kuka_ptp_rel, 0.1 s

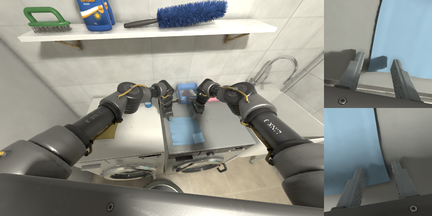R joints 80 4 -133 36 -49 39 35, 640 -182 332, -12 19 -97, 98 20 -8, 41. L joints 76 -10 -113 36 -57 17 64, 605 -15 332, -3 -22 -98, -98 -20 7, 42. Torso joints 864. Base. Head 5 50. Camera 127 7 1005, 64 6 -77, 9 -100 0

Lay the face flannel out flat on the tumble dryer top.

R: PTP_REL {A1 -0.43, A2 -0.28, A3 -0.28, A4 -0.64, A5 0.27, A6 0.22, A7 0.01}
L: PTP_REL {A1 -0.44, A2 -0.45, A3 -0.54, A4 -1.13, A5 0.35, A6 0.52, A7 -0.32}
